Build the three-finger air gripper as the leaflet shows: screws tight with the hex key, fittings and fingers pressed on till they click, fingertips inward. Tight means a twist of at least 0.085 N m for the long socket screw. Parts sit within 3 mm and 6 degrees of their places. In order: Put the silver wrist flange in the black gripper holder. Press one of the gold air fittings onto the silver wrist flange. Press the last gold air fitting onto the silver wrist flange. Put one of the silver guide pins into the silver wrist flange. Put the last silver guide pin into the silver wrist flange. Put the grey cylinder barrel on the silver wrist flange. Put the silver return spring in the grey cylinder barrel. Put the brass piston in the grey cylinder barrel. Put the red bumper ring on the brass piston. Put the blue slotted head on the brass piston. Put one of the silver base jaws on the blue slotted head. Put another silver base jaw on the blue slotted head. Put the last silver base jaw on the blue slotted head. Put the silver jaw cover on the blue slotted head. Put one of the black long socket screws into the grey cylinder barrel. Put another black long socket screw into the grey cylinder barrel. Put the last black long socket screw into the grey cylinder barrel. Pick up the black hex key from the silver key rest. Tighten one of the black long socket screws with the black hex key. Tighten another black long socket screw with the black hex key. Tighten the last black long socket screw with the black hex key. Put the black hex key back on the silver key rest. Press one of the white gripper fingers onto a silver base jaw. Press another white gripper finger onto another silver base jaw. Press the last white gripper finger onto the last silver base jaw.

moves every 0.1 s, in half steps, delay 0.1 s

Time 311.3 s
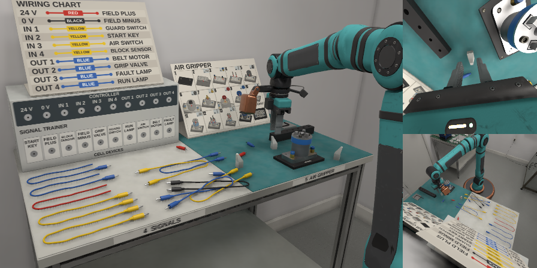C520 R568604540500600500521500402031

hold
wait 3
R502498500
hold
hold
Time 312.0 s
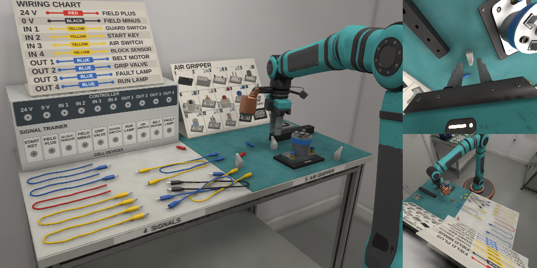C520 R568604540500600500521500402031

R502498498
hold
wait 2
R502510498
R502524498500502500500
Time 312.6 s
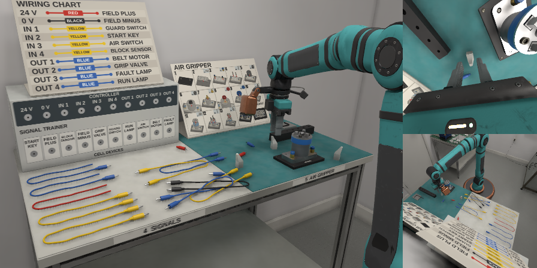C520 R568604540500600500521500402031

R502544498
R500556498
R500556498
R500548498
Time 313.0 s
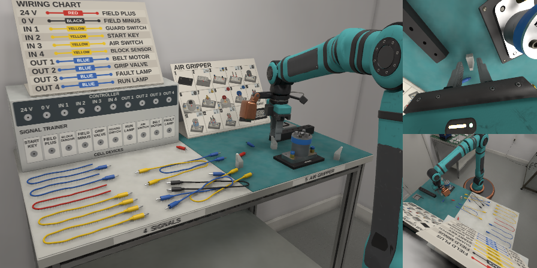C520 R569612540500600500520500402031

R500530498
R500518498502500500476
R500506498
hold
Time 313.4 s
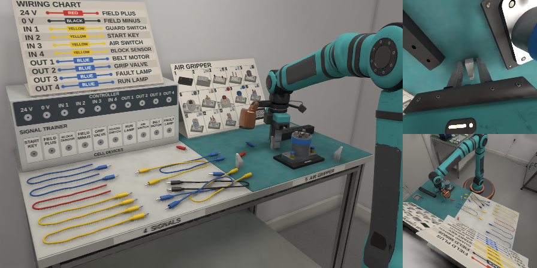C520 R568617540500600500520500402018

hold
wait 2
R500484498
R502468496
R504448494
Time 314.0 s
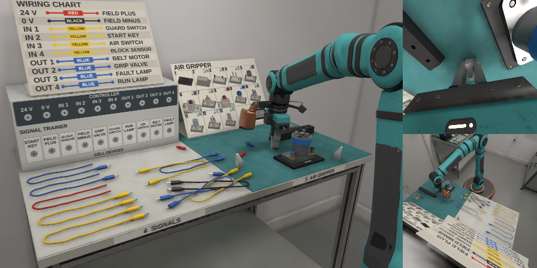C520 R568616540500600500520500402017

R506440492
R506452492
R504472494
hold
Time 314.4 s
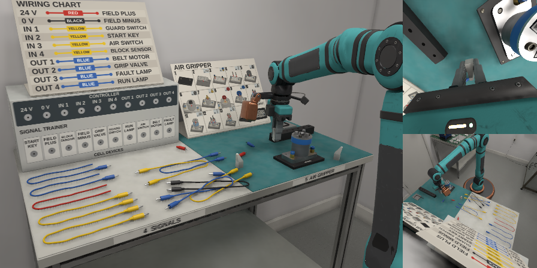C520 R569608539500600501520501402017

hold
hold
R509472488500498500500
R519446477500492500500
R534422460500458500500
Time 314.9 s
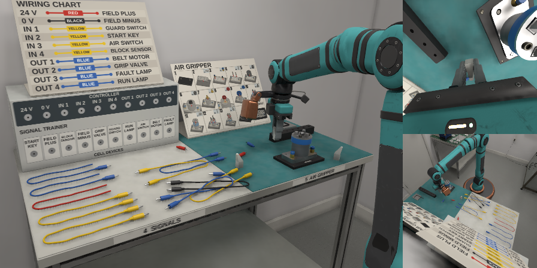C520 R570607539500600500521500402017

R549414446500422500500
R560416433498392500500
R568426427498384498500
R566444429498398498500
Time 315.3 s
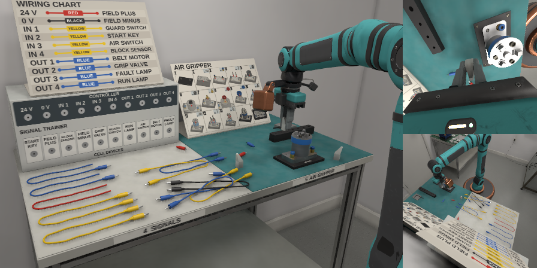C520 R578593530500600501559501419017

R559466437500422498500
R542492456500452498500
R525510473
R511514489
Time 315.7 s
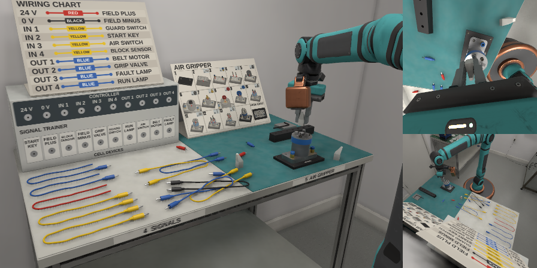C520 R586588522500600501586501449017

R502510494498498500500
hold
hold
R500498498
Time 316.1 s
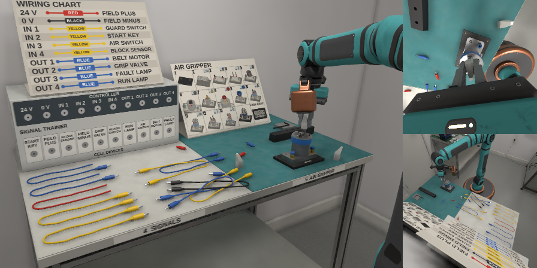C520 R587590520500600500588500453017

hold
R500500500500502500500
R500502500500506502500
R500506500500508502500
R502508500
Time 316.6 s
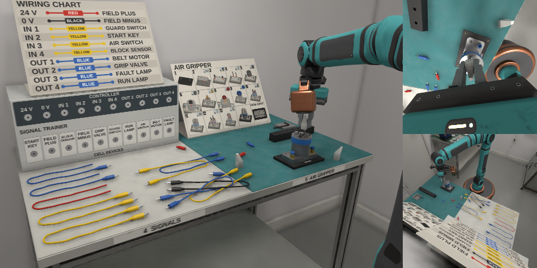C520 R587591520500600500587500451017

R502508498
R500508498
R500506498
hold
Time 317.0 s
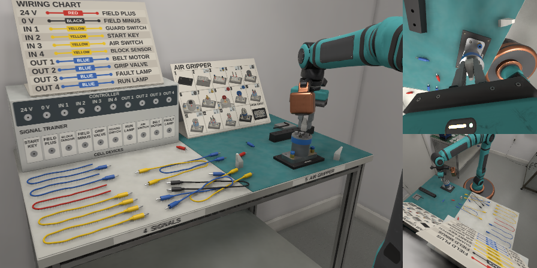C520 R587592521499600500586501449017

hold
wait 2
R500502498
R500508498
R500510498
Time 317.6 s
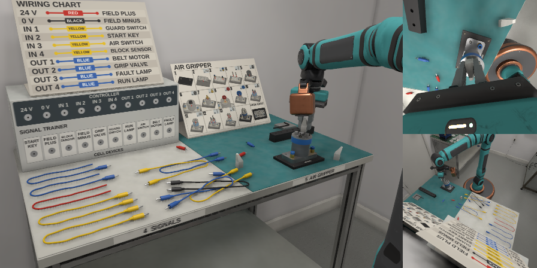C520 R587593521499600500586501449017

R500510498
R500508498
R500508498
hold
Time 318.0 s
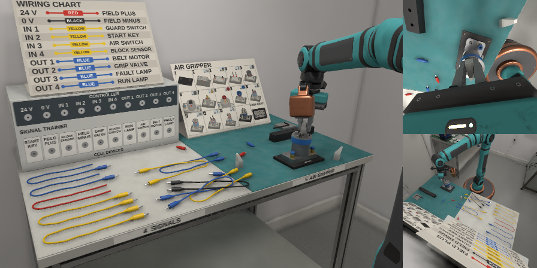C520 R587594521499600500586501449017

hold
R500504498
R500500498
R500496498
R500492498
hold
R500492498
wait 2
R500494498
R500496498500502500500
R500498498
R500498498500502500515
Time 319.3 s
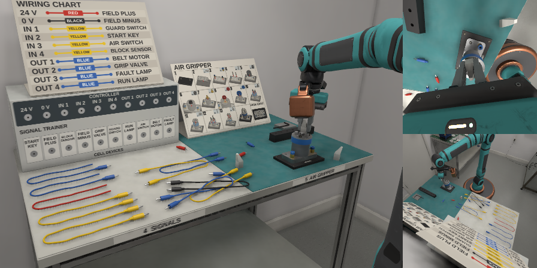C520 R587594521499600500586500449017

R500498498500500502506
hold
hold
hold
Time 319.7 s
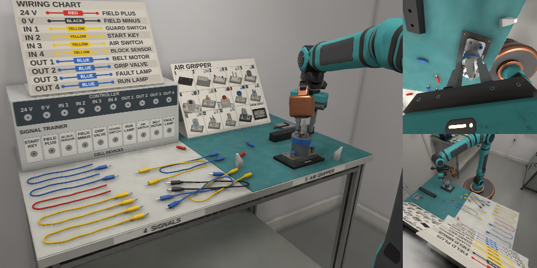C520 R587594521499600500586501449032

hold
hold
hold
R500484498
R500466498
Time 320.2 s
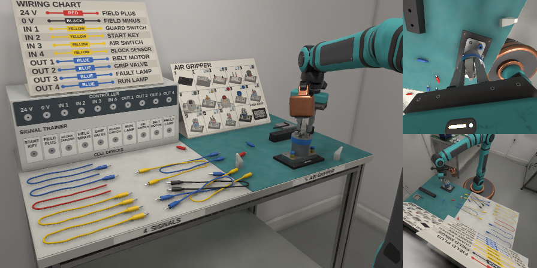C520 R587594521499600500586501449023

R502436496
R508420496500504498500
R526432495500528498500
R544460496500556500509
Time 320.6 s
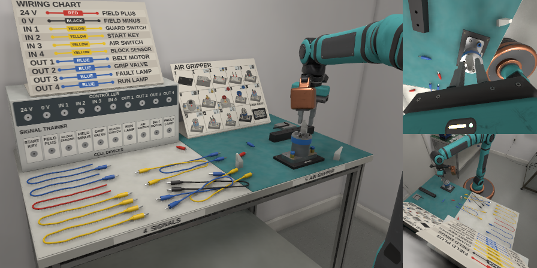C520 R588585520499600500585501448023

R560492495500586500500
R566514495500606500500
R570528494500618498500
R572536494500622498500
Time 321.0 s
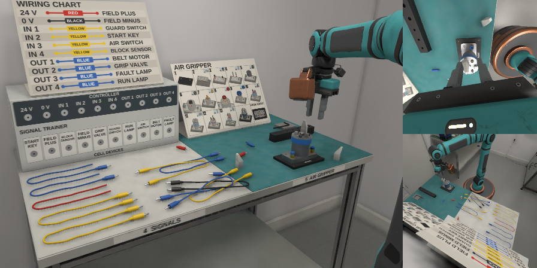C520 R597584520499600500552500415032

R570538494500622498500
R566542493500622498500
R558542493500618498500
R552544493500608498500
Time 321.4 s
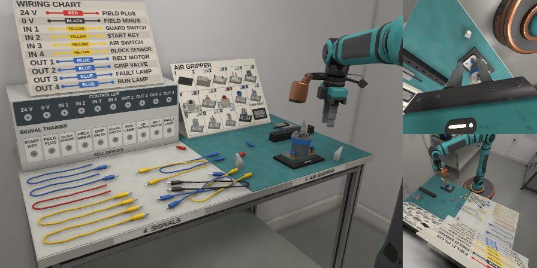C520 R608590519500600500486500401032

R548554492500576500500
R544562494502542500500
R532560496
R518546497
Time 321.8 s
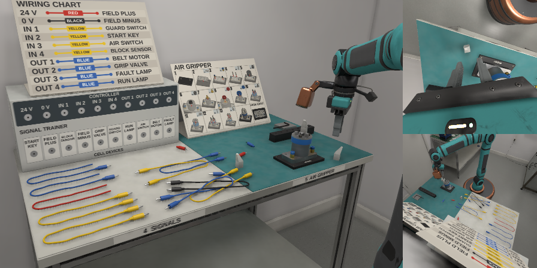C520 R616599519500600500448500415032

R506528496500500498500
hold
R500502498
hold
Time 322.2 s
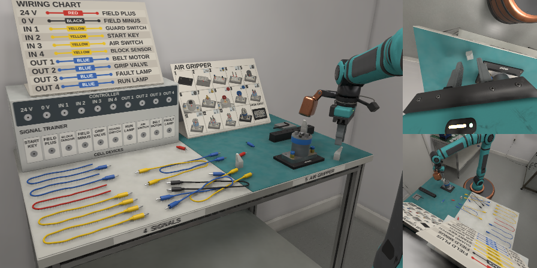C520 R618604518500600500447500415032

hold
R500512498
R500526498
R500546498
R500556498
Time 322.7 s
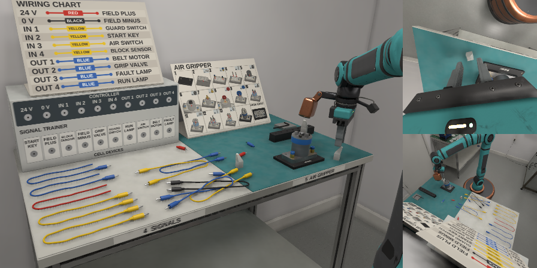C520 R618607518500600500447500415032

R500554498
R500546496
R500530498
R500516498502500500476
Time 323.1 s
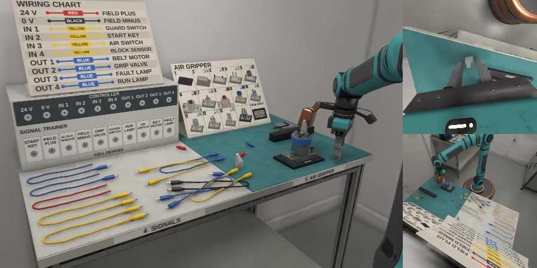C520 R618616518500600500447500415032

hold
hold
hold
hold
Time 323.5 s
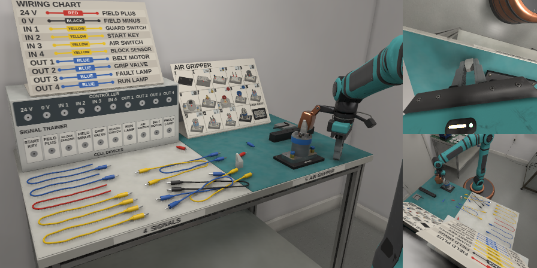C520 R618617518500600500447501415017

hold
R500482498
R500464498
R498442498
R498434498
R498446498
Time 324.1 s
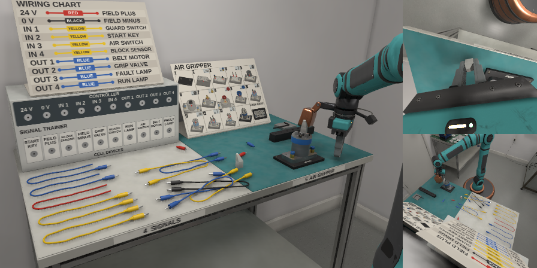C520 R618613518500600500447501415017

hold
hold
hold
hold
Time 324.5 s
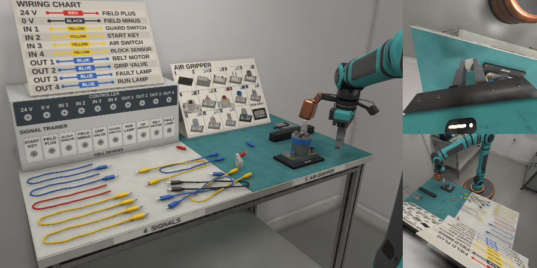C520 R618607518500600500447501415017

R498472498
R496442498
R490410497
R484392497
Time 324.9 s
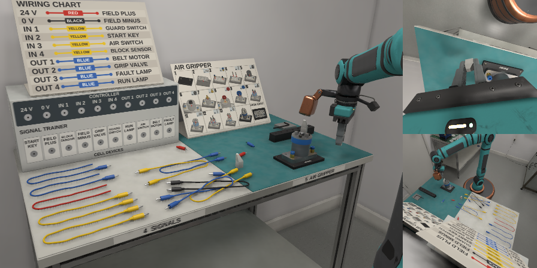C520 R618602518500600500447501415017

R476382497
R466376496498496500500
R448378495498482500500
R426388494500464500500
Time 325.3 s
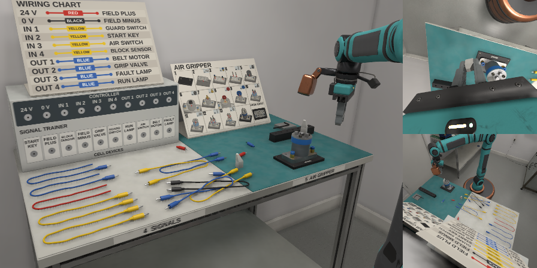C520 R614583518501600500448501415017

R398416493500446500500
R376446492500436502500
R366482491498430502500
R370512491498434502500
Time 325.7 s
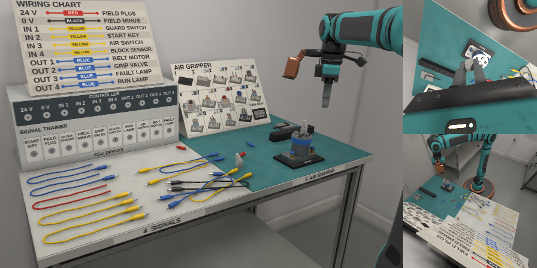C520 R595570517501600500479501402017

R394544491500452502500
R422570492500472502500
R456584494
R478588497
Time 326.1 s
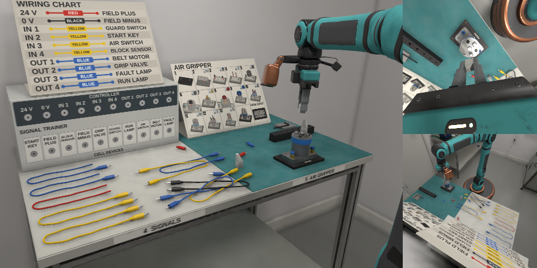C520 R580579516501600500501500400017

R494572498
R498552498
R500530498
hold
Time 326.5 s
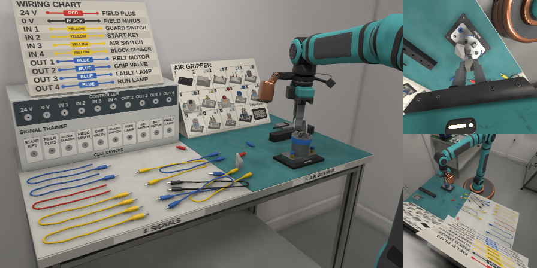C520 R580589516500600500501500400017

hold
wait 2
R502502496500502500500
R502506496
R502508496
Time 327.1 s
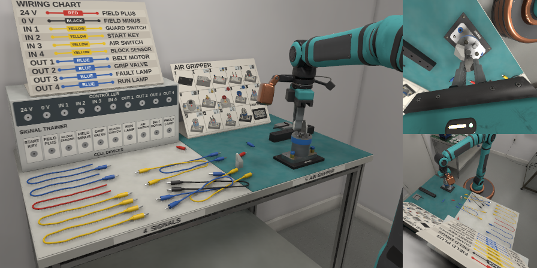C520 R580590516500600500501500400017

R500508498
R500508498
R500508498
R500506498
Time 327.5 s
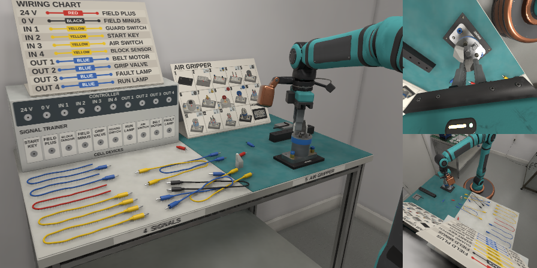C520 R580592516500600500500500400017

hold
hold
hold
R500502498
R500508496
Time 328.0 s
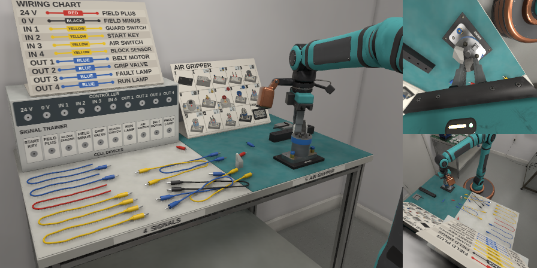C520 R580593516500600500500500400017

R500510496502498502500
R500510496
R500508498
R500508498500500500500
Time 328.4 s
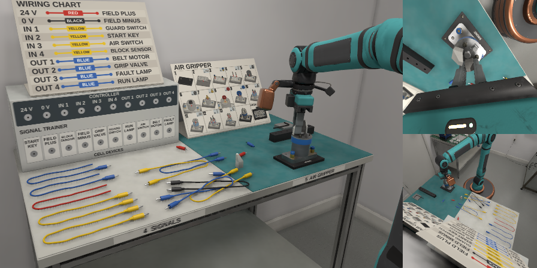C520 R580594515499600500501500400017

R500508498
hold
R500504498
R500500498
R500496498
R500492498
hold
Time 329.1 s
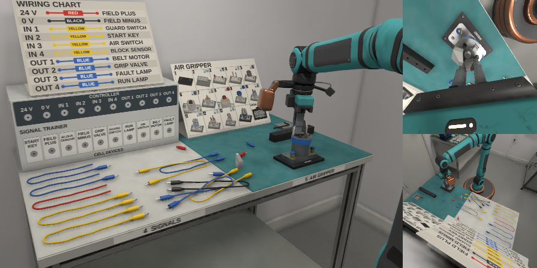C520 R580594516500600500501500400017

hold
hold
R500494498
R500496498
R500498498
R500498498500500500514
R500498498500500500506
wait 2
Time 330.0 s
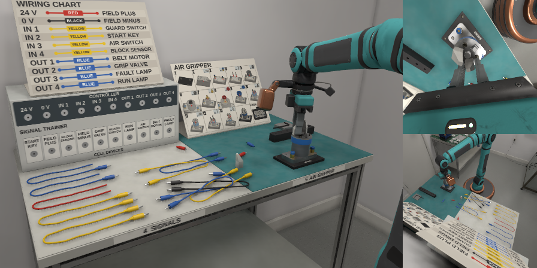C520 R580594515500600500501500400023

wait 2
R500484498
R500468500
R498438498
R490422495500498500500
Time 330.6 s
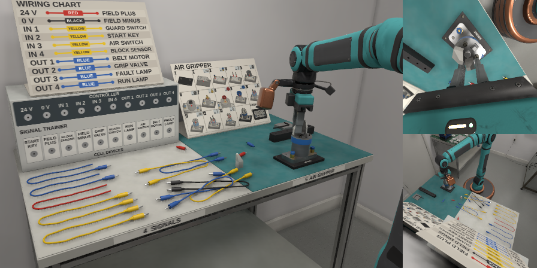C520 R580592516500600500501500400023

R459434486500490500500
R423464474500478498509
R392504462500468498500
R374530457500462500500
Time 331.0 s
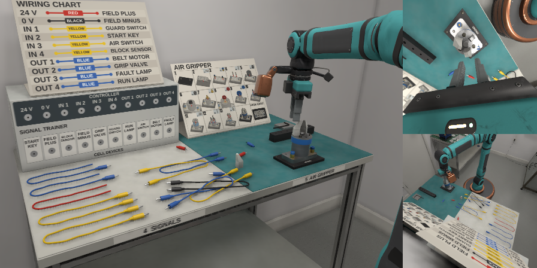C520 R575583514500600500505500400032

R368548453500458500500
R366554453498458502500
R370558455498454500500
R376560458498454502500
